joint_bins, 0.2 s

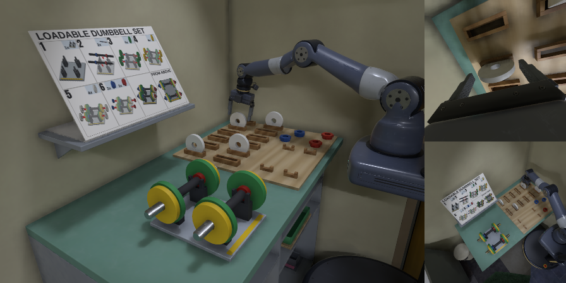R joints 16 78 24 3 70 73, 725 -184 86, 16 1 -99, -99 0 -16, 102. Torso joints 550. Base. Camera 25 1067 517, 53 -76 -37, -83 -56 -3

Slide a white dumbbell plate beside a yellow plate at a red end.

128 132 126 128 126 128 237 128 128 128 128
